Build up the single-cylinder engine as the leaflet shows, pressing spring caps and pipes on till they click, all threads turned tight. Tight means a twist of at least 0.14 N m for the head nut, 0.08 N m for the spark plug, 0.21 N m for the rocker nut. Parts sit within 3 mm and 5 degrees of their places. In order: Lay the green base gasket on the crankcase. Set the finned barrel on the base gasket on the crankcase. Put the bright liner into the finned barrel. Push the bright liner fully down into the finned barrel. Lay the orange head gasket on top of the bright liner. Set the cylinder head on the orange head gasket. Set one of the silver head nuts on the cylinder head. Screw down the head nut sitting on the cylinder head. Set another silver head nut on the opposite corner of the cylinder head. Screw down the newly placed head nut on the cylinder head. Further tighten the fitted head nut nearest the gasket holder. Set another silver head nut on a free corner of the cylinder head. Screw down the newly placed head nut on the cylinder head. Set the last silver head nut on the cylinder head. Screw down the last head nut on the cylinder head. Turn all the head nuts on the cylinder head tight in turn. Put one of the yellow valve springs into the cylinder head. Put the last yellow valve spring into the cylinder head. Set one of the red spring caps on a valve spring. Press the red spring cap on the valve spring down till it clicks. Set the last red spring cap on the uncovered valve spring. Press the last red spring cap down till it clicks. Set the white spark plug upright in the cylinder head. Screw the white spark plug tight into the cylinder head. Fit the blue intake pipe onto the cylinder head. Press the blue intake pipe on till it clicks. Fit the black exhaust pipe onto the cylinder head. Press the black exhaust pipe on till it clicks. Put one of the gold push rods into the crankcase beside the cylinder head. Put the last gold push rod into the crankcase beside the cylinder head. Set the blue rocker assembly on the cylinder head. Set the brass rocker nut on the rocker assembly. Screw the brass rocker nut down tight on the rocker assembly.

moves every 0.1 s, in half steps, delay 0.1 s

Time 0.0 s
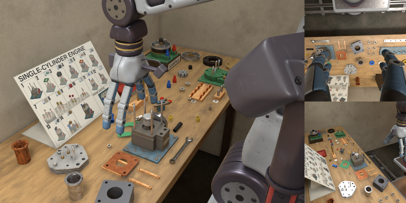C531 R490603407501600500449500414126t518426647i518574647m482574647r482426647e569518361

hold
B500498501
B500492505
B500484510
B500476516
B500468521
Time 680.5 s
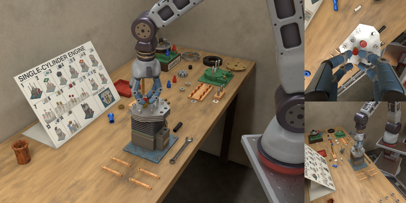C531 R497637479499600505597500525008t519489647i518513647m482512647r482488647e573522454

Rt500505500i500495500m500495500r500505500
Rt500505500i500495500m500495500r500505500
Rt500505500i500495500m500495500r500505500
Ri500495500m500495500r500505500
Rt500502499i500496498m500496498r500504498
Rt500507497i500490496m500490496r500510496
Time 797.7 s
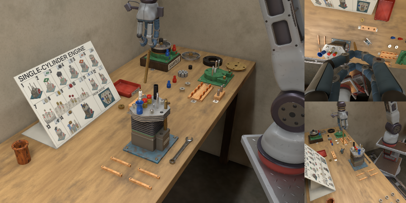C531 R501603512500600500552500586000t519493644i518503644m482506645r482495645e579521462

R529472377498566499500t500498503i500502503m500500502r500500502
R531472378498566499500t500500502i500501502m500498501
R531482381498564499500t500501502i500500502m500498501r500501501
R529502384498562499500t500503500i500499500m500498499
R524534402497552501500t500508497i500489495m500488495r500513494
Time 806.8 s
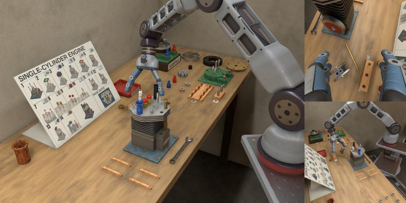C531 R495663538489587452402500521126t518426647i518574647m482574647r482426647e553557507

R502510489517486497500t500508500i500492500m500492500r500508500
R504514483525480495500t500510500i500490500m500490500r500510500
R505516482529478496500t500511500i500490500m500490500r500510500
R504518481531476497500i500490499m500490499r500511499
R505518479530474499500t500506499i500490499m500490499r500510499
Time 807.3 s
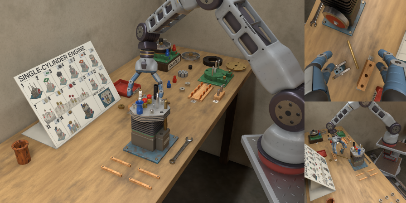C531 R496667535499596470400500505103t518441647i518560647m482560647r482440647e551552499

R506520480532474500500t500505500i500490500m500490500r500510500
R508520478530476502500t500506500i500490500m500490500r500510500
R506518480529478503500t500507500i500489498m500489498r500511498
R507516483527480504500t500508500i500489494m500489494r500512494
R504510488518486503500t500508500i500489490m500489490r500512489
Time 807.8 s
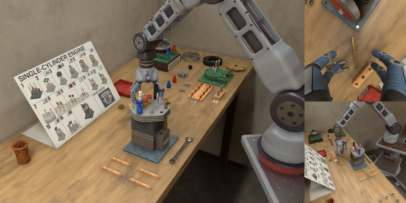C531 R498672531501600494401500485081t518449646i518546646m482546646r482455646e551545489

Rt500508498i500489487m500489487r500511487
R500502500503498499500t500508494i500489489m500490489r500510489
Rt500508491i500490493m500490493r500510494
Rt500509488i500490497m500490497r500510497
Rt500510489i500494499m500490499r500506499
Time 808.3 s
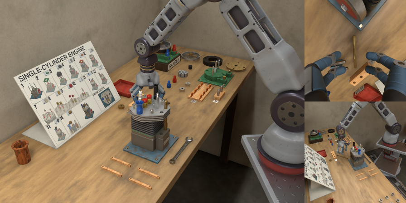C531 R498673530500600500402500480051t518462640i518529631m482529631r482472631e551544488

Rt500510493i500495500m500495500r500505500
Rt500508497i500495500m500495500r500505500
Rt500506499i500495500
Rt500505500
Rt500506500
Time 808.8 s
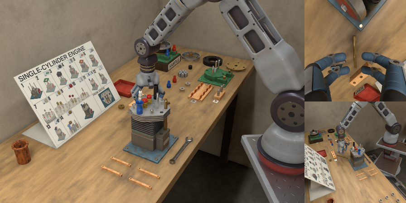C531 R498673530500600500402500480030t518475631i518520631m482520631r482480630e551544488

Rt500504499i500495498m500495498r500505498
Rt500512495i500483491m500482491r500517491
Rt500501500i500501500m500500501r500500501
Rt500500501i500504502m500504502r500496502
hold
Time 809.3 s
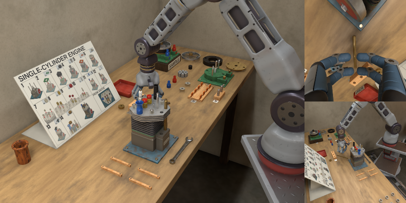C531 R498673530500600500402500480012t518484629i518512627m482511628r482488627e551544488

hold
hold
hold
hold
R502520497
R503542492
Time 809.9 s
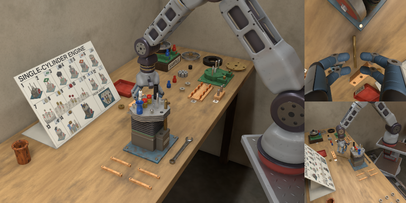C531 R498675529500600500402500480021t518481630i518519630m482519630r482481630e550545488

R505560489498500499500
R504564491
R503566492
R502558494
R499544497
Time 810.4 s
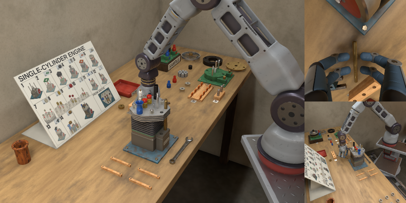C531 R499691527501600499402501480021t518481630i518519630m482519630r482481630e544552492

R500528500
R500514500
hold
Ri500501501m500501501r500499501
Rt500500501
Rt500503501i500499501m500499501r500501501
Rt500505501i500496501m500496501r500504501
hold
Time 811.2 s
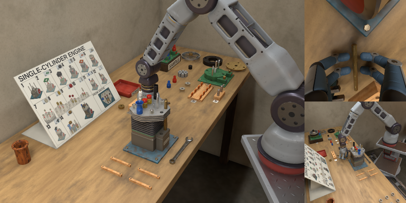C531 R499693527501600500402500480016t518484630i518517630m482517630r482483630e543554493

Rt500504500i500495500m500495500r500505500
Rt500503500i500495500m500495500r500505500
Ri500495500m500495500r500505500
Rt500503500i500495500m500495500r500504500
Rt500499500i500499500m500499500r500501500
Rt500501499i500496498m500496498r500504498
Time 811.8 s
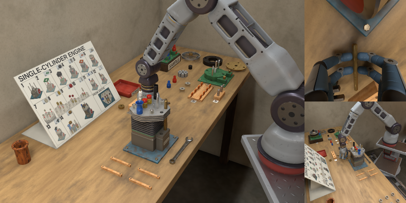C531 R499693527501600500402500480008t518487631i518512631m482512631r482487631e543554493

Rt500501498i500496497m500496497r500505497
hold
Rr500504498
Ri500497499m500497499
hold
Ri500498499
hold
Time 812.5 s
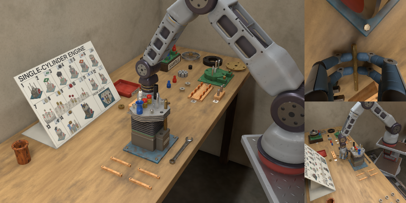C531 R499693527501600500402501480008t518487629i518511629m482512629r482488629e543554493

R500498500
R500494500
R500488500
R500482500
R500480500m500496498
R500480500
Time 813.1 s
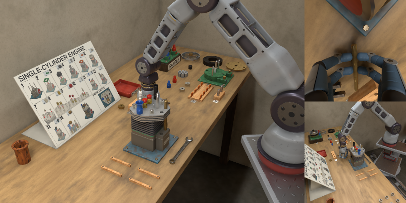C531 R499690527501600500402501480008t518487629i518511629m482512630r482488630e544553492

R500480500
R500482500
R500490500
R500496500
Rt500501500
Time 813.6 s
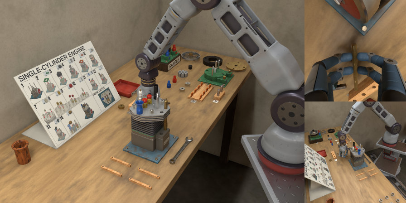C531 R499687527501600500402501480008t518487629i518511629m482512630r482488630e545551491

hold
hold
R499484502
R499468504
R500450507
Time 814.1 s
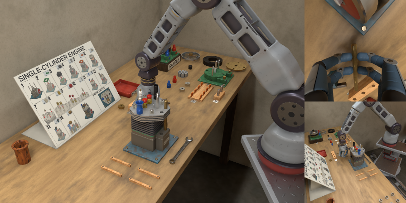C531 R499683528501600500402501480008t518487630i518511629m482512630r482488630e547549490

R498446511497502501500
R493450517485512497500
R489460524472524495500
R486472527462532495500
R488476528458534498500
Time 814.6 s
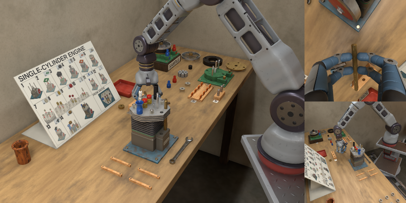C531 R496671532501598479400501498008t518487630i518511629m482512630r482488630e550549495

R488482528456534501500
R488482528456536504500
R490482529457536506500
R491482528458536508500
R491484528460536512500
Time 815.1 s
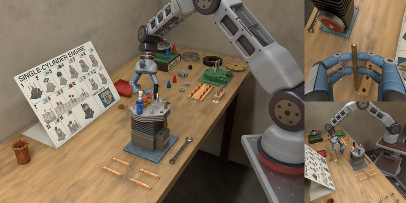C531 R493666539485582445404502530008t518487630i518511629m482512630r482488630e552561510

R489484526460536516500i500498500
R492484526460536519500
R491484523460536519500t500502499
R491484523462536523500
R490484525464536524500
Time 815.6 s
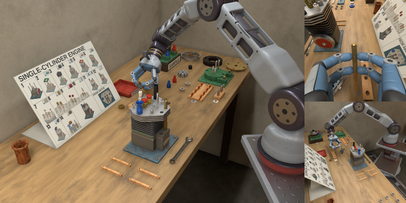C531 R489661545452555432419501558008t518487630i518512630m482512630r482488630e558570522

R491484523465534527500
R490484522468534529500
R492486522470536530500i500497498
R490486522471536531500
R490492522473536535500
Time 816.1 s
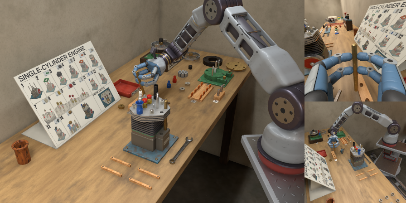C531 R486656551421519441440502580008t518487630i518511630m482512630r482488630e564575528

R491500520479534534500
R495518514486524524500i500498499
R495528507491514513500
R497524501
hold
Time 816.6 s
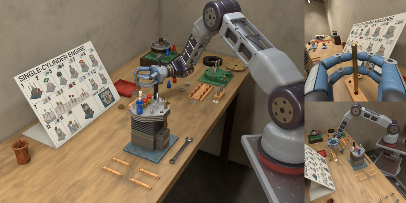C531 R484659554411502454454502589008t518487630i518511630m482512630r482488630e564583532

R500500500
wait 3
R502508501501500503500
R503514502499500504500
R503516502499500504500
R502512501
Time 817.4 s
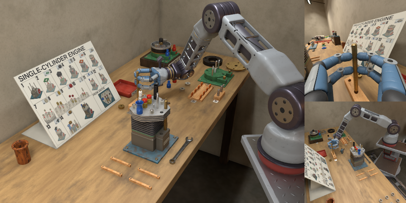C531 R485661554411500453453502588008t518487630i518511630m482512630r482488630e564585533

R500514500
R500514500
R500510500
Ri500497499
hold
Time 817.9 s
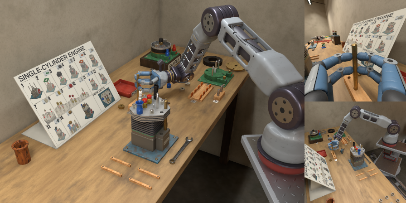C531 R485664554412499453453501588008t518487630i518512630m482512630r482488630e564588534

hold
R500512500
R500524500
R500526500
R500518500
R500510500
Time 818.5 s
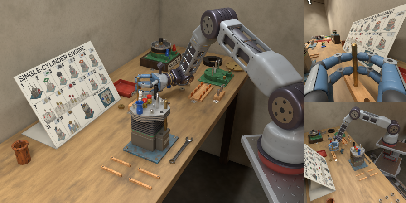C531 R485668554412499453453501588008t518487630i518511630m482512630r482488630e563591535

hold
hold
Rt500499502i500500501m500499501r500502501
Rt500490509i500513511m500512511r500489511
Rt500467518i500537519m500536519r500465519
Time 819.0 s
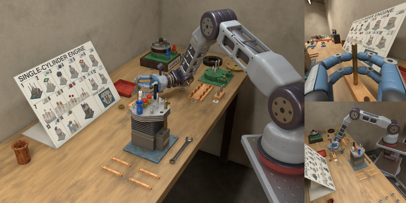C531 R485669554412499453453501588019t518482635i518517636m482517636r482483636e563591535

R500502500t500449516i500550516m500550516r500450516
Rt500451508i500547507m500547507r500453507
Rt500472500
Rt500487498i500517497m500516498r500483497
Rt500495498m500509498
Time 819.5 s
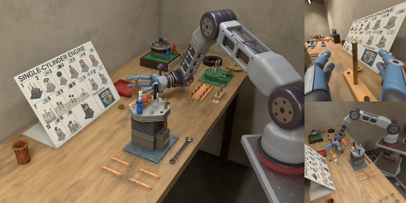C531 R485669554412499453453501588124t518430648i518570648m482569648r482431648e563592535

Rt500496499
Rt500497499
Rt500499500
R500488500t500509500i500497500m500496500r500503500
R500470500t500513500i500493500m500493500r500507500
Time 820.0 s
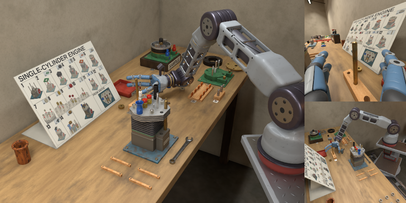C531 R485667554411499453453501588126t518430647i518572647m482572647r482428647e563591535

R501440498503510492500t500512500i500490500m500490500r500510500
R502410497508524481500t500509500i500489500m500490500r500511500
R503400492513540467500t500506500i500489500m500489500r500511500
R502424489513552453500t500505500i500489500m500489500r500511500
R502450487509560445500t500504500i500489500m500489500r500511500
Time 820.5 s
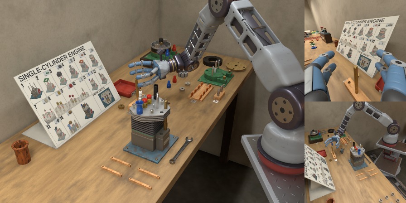C531 R485649554405527484484502599096t518443647i518556647m482556647r482445647e569558519

R502472489505566440500t500505500i500489500m500489500r500511500
R501488488499568438500t500506500i500489500m500489500r500511500
R501500488490568437500t500507500i500489500m500488500r500511500
R500504490486560447500t500508500i500489500m500488500r500511500
R501500496488542465500t500508500i500488500m500488500r500512500
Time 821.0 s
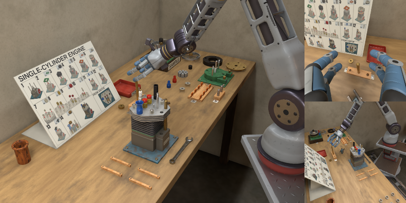C531 R486648552431568525536502593073t518452647i518541647m482541647r482459647e569534489

R500500500492526480500t500509500i500488500m500488500r500512500
R499502502493518485500t500508500i500488500m500488500r500512500
R497504498493516485500t500509500i500488500m500488500r500512500
R497502501494514488500t500510500i500493500m500494500r500506500
R498502499496512492500t500511500i500494500m500494500r500506500
